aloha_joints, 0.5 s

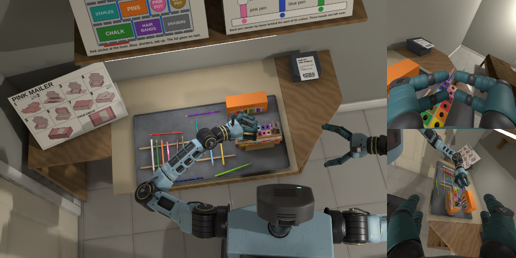R joints 10 61 21 129 -54 80 -156, 356 -181 318, 15 88 -44, 87 10 49, 112, tips 19 -66 131, 19 66 131, -19 66 131, -19 -66 131. L joints 32 58 -40 121 -83 30 -102, 491 60 192, 43 -87 -26, -80 -49 34, 7, tips 19 12 109, 19 -11 109, -19 -12 109, -19 12 109. Torso joints 605. Base. Camera -169 115 1729, 38 12 -92, 6 -99 -10
[0.559, 1.007, -0.703, 2.109, -1.454, 0.525, -1.783, 0.06, 0.019, 0.012, 0.109, 0.019, -0.011, 0.109, -0.019, -0.012, 0.109, -0.019, 0.012, 0.109, 0.167, 1.073, 0.372, 2.259, -0.944, 1.398, -2.725, 1.00, 0.019, -0.066, 0.131, 0.019, 0.066, 0.131, -0.019, 0.066, 0.131, -0.019, -0.066, 0.131, 0.605, 0.000, 0.000, 0.000]

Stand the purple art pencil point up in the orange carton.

[0.793, 1.110, -0.760, 1.936, -1.484, 0.933, -1.084, 0.06, 0.019, 0.012, 0.109, 0.019, -0.012, 0.109, -0.019, -0.012, 0.109, -0.019, 0.012, 0.109, 0.169, 1.075, 0.371, 2.258, -0.944, 1.399, -2.725, 1.00, 0.019, -0.066, 0.131, 0.019, 0.066, 0.131, -0.019, 0.066, 0.131, -0.019, -0.066, 0.131, 0.605, 0.000, 0.000, 0.000]
